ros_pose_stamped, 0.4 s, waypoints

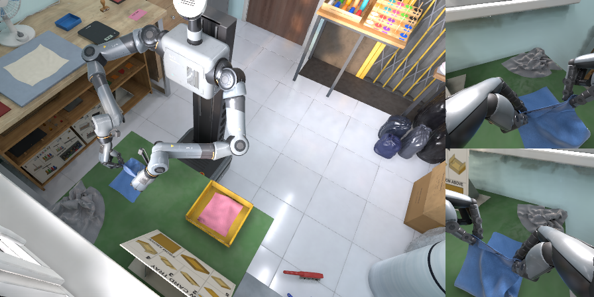R 584 -52 94, -24 44 -86, 97 4 -25, 0, tips 17 34 124, 24 49 124, 6 46 124, -14 43 56. L 595 73 98, -22 -45 -86, -97 2 24, 0, tips 17 -33 124, 24 -49 124, 6 -47 124, -14 -43 56. Base. Camera 894 627 1274, -48 -24 -84, -55 83 8
right_pose: {position: {x: 0.5843, y: -0.0516, z: 0.0938}, orientation: {x: -0.688, y: -0.677, z: -0.070, w: 0.250}}
right_gripper: {position: 0.0000}
right_thumb: {thumb_x: 0.0170, thumb_y: 0.0340, thumb_z: 0.1237}
right_index: {index_x: 0.0236, index_y: 0.0488, index_z: 0.1244}
right_middle: {middle_x: 0.0056, middle_y: 0.0463, middle_z: 0.1239}
right_ring: {ring_x: -0.0135, ring_y: 0.0426, ring_z: 0.0564}
left_pose: {position: {x: 0.5950, y: 0.0730, z: 0.0979}, orientation: {x: 0.695, y: -0.670, z: 0.079, w: 0.249}}
left_gripper: {position: 0.0000}
left_thumb: {thumb_x: 0.0171, thumb_y: -0.0330, thumb_z: 0.1240}
left_index: {index_x: 0.0237, index_y: -0.0493, index_z: 0.1244}
left_middle: {middle_x: 0.0056, middle_y: -0.0469, middle_z: 0.1245}
left_ring: {ring_x: -0.0136, ring_y: -0.0432, ring_z: 0.0563}
base: {forward: 0.0000, left: 0.0000, turn_left: 0.000}

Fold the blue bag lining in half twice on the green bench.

right_pose: {position: {x: 0.6261, y: -0.0491, z: 0.0344}, orientation: {x: -0.692, y: -0.652, z: -0.004, w: 0.309}}
right_thumb: {thumb_x: 0.0190, thumb_y: 0.0542, thumb_z: 0.1166}
right_index: {index_x: 0.0226, index_y: 0.0389, index_z: 0.1204}
right_middle: {middle_x: 0.0056, middle_y: 0.0386, middle_z: 0.1195}
right_ring: {ring_x: -0.0135, ring_y: 0.0426, ring_z: 0.0563}
left_pose: {position: {x: 0.6409, y: 0.0793, z: 0.0376}, orientation: {x: 0.700, y: -0.644, z: 0.012, w: 0.308}}
left_thumb: {thumb_x: 0.0191, thumb_y: -0.0547, thumb_z: 0.1167}
left_index: {index_x: 0.0226, index_y: -0.0379, index_z: 0.1204}
left_middle: {middle_x: 0.0056, middle_y: -0.0382, middle_z: 0.1199}
left_ring: {ring_x: -0.0135, ring_y: -0.0433, ring_z: 0.0563}
